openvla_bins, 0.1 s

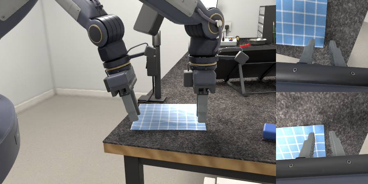R 160 57 647, 5 96 29, -14 29 -95, 28. L -9 57 672, 30 92 25, -13 30 -95, 28. Camera 297, -5 -95 -30

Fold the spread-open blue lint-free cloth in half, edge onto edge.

128 134 129 128 128 128 66 129 133 129 128 128 128 66
